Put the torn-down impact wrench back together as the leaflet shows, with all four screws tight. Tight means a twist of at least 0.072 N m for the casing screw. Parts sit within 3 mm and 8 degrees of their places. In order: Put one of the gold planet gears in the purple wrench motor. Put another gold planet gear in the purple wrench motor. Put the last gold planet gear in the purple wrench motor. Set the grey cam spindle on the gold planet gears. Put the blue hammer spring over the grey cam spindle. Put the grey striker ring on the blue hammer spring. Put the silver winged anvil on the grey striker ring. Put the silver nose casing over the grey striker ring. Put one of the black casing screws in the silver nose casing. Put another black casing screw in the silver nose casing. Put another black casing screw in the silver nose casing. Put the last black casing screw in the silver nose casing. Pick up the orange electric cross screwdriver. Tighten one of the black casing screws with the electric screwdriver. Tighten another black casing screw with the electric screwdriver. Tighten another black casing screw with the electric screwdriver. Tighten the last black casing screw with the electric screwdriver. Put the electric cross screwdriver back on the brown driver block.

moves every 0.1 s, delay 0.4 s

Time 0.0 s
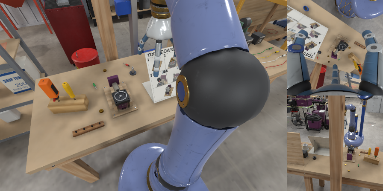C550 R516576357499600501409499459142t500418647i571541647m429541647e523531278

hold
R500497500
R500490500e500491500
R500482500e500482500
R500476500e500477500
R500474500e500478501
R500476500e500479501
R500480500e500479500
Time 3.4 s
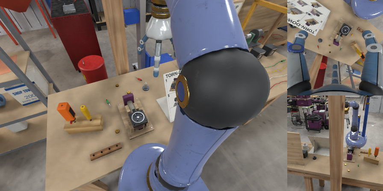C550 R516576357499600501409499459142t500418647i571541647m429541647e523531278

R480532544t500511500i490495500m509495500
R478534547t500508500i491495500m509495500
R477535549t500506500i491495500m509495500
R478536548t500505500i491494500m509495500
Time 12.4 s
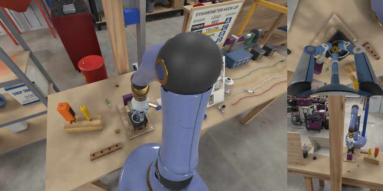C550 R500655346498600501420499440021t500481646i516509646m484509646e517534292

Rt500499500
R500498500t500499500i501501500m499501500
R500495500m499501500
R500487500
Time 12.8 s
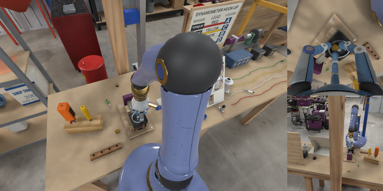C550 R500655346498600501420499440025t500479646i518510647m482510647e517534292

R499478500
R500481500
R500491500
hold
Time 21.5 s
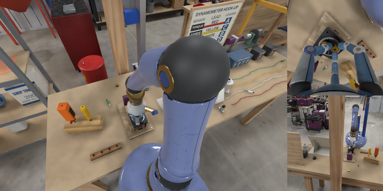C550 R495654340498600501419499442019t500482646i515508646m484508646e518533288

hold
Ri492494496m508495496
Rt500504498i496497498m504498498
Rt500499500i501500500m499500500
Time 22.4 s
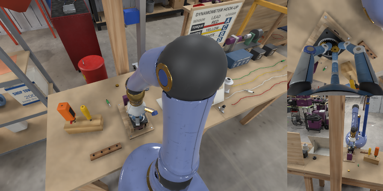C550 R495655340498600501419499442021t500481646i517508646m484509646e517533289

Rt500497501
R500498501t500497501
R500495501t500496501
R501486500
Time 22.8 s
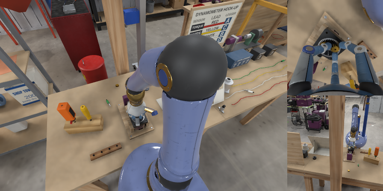C550 R495655340498600501419499442025t500480646i519510646m482510646e517533289

R501477499t500499500i500501500m499501500
R500480499
R500491500t500501500
Ri501501500
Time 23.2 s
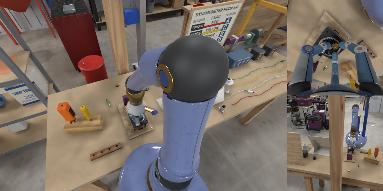C550 R495654340498600501419499442027t500477646i519510646m481510646e518533289

hold
hold
R496498508
R490496520500499500500t500499500i501501500m499501500
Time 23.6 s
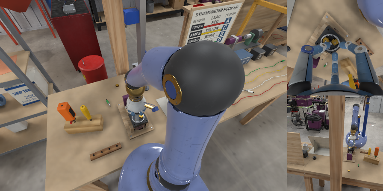C550 R495647340498600501419499442028t500477646i519511647m481511646e519532283

R484494535501497500500t500496500i503502500m497502500
R479493547501496500500
R476494554502495501500
R474496557502493501500
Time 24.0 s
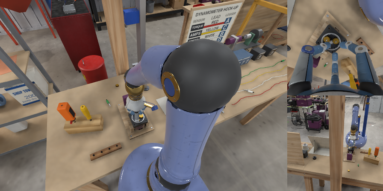C550 R494647342498600501419499442029t500478646i520511647m480511646e519532284

R473497558503492501500m499501500
R472498558503492501500
R472502560503492501500
R473507563503492501500
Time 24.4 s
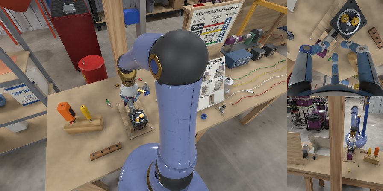C550 R485644362498600502423499436036t500474646i523513647m478513646e515535298

R475517560504492501500
R476528555504493501500
R476535551504493501500
R475538550504493501500
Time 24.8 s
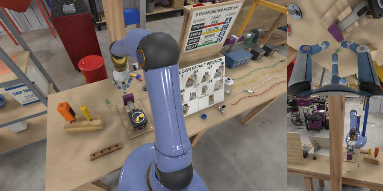C550 R473644387497600503431500428037t500474646i523513647m477513646e509545318

R477537546503494501500
R481534541503495501500
R486530531
R490526520502498501500
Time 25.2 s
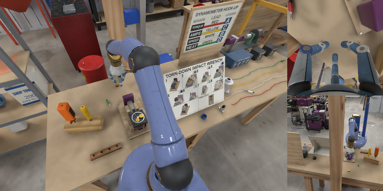C550 R463656410496600506439502421037t500474646i523513647m477513646e501564336

R495516511
R498507505
hold
hold
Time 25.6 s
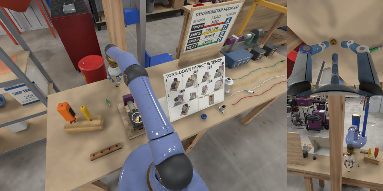C550 R455670425495600507444503417037t500474646i523513647m477513646e493591348

hold
hold
R498505500499506500500
R496511501498511500500
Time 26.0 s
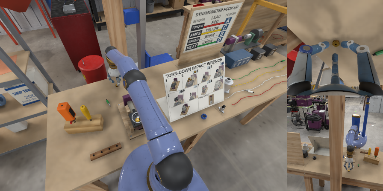C550 R454673427494599508445504417037t500474646i523513647m477513646e491598349

R496517501499508500500
R499518500500503500500
R500512499
R500506499t500502500i498499500m502499500
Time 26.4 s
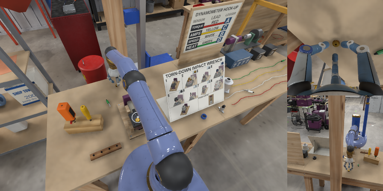C550 R454674427494600508440503420037t500474646i523513647m477513646e491599349

R500502500t500505500i496498500m504498500
R500501500
Rt500505500i496498500m504498500
Rt500505500i496498500m504498500
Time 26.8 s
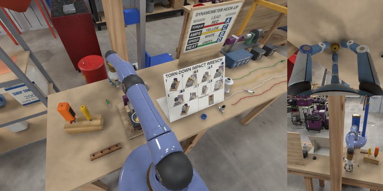C550 R453680427495600508436502423037t500474646i523513647m477513646e489605350

Rt500505500i496498500m504498500
Rt500505500i496498500m504497500
Rt500499500i500500501m504497500
Rt500502498i496498498m504498498
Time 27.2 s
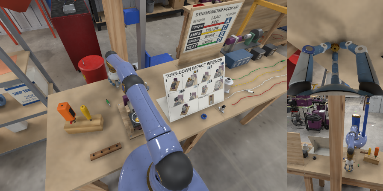C550 R453680427495600508436503423027t500479646i519511646m481511647e489605350

Rt500503498
hold
hold
Ri497498499
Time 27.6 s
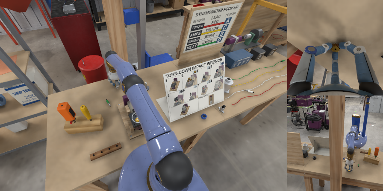C550 R453680427495600508436503423022t500481647i517510647m484509647e489605350

hold
R500500499
R502500496498500499500
R504500492496500498500
R505500490495500498500
R505499489495500498500
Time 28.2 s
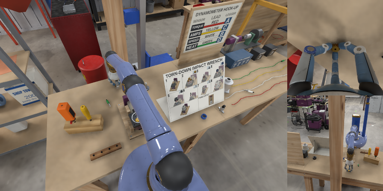C550 R453680427495600508436503423021t500482646i517510646m484509646e489605350

R503499493
hold
hold
Rt500502499i498498499m502499499
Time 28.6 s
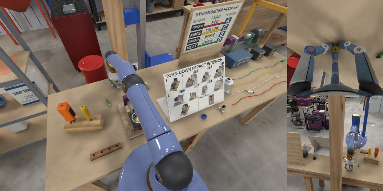C550 R455680424497600502436500423021t500482646i517510646m484510646e489605350

R500500500t500501500i499499500m501499500
Rt500499500i501500500m499500500
Rt500498500i501501500m499501500
Rt500498500i502501500m498501500
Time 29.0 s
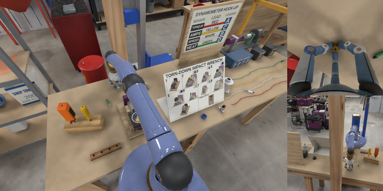C550 R455680422498600501436499423021t500482646i517510646m484510646e490604350

Rt500497500i502501500m498502500
Rt500496500i503502500m496502500
Rt500496500
Rt500497500
Ri501501500
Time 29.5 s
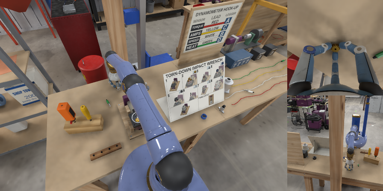C550 R455680422498600501436499423024t500481646i518510647m483510646e490604350

Rt500499500
hold
Rt500502500i497498500m502499500
Rt500504500i496497500m504498500
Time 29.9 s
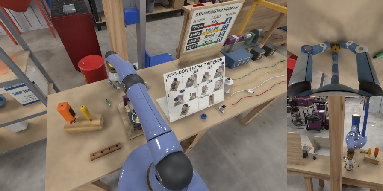C550 R455680422498600501436499423033t500475646i521513647m479512646e490604350

Rt500504500i495497500
Rt500504500i495497500m504498500
Rt500504500i495497500m504497500
Rt500504500i495497500m504497500
Rt500501500i498499499m501499500
R500497500t500503498i494497496m505497497
R500493500t500507497i490494494m509495495
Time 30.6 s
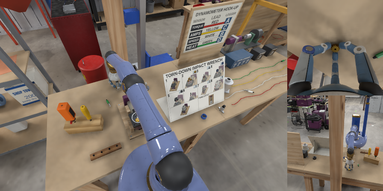C550 R455680422498600501436499423024t500480646i517510647m483510646e490604350

R501482500t500509496i488493494m512494494
R502474500
R502480500
hold
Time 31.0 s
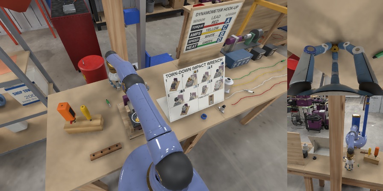C550 R455680422498600501436499423021t500481647i515509647m483509647e490604350

hold
hold
R505491490500502500500
R510482479500504500500
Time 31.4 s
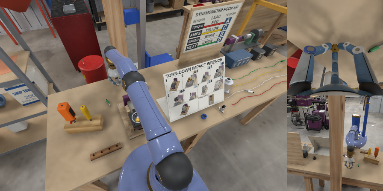C550 R456672423498600501436499423019t500482646i515508647m484508646e490600349

R517472467500507500500
R520468459499509500500
R523463454499512500500
R523460451499514499500
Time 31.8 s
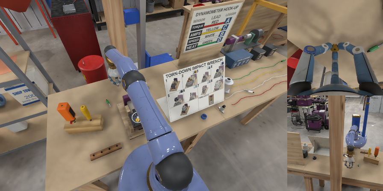C550 R456671421498600501435499424019t500482646i515508647m484508646e491595348

R523459449499515499500
R522462448498516500500
R524475446498517500500
R526489443498517500500
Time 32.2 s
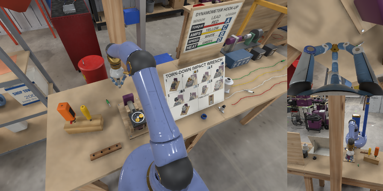C550 R464658405497600502426499433019t500482646i515508647m484508646e500567337

R528500441499516499500i490493494m511496495
R528505442499515499500
R525507446498512499500
R522507453498509500500
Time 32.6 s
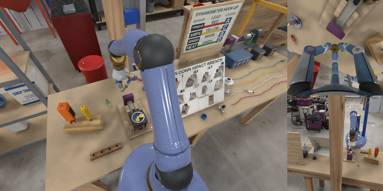C550 R474644383498600502413499451019t500482646i515508647m484508646e507546318

R517507463499506500500
R513507473499504500500
R507510486
R502511496
